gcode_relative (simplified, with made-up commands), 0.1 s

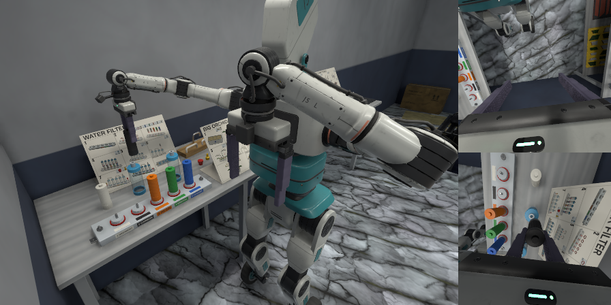R 429 -542 1076, 0 0 -100, -1 -100 0, 41. L 407 170 1185, 0 0 -100, 0 100 0, 128. Base. Camera 745 468 1516, -58 -66 -48, -74 67 -2

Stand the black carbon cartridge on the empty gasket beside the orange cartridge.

T1 G91 G1 X0.0 Y0.0 Z0.0 A0.0 B0.0 C0.0 S30.7
M100 (base) 17.4 0.0 0.0
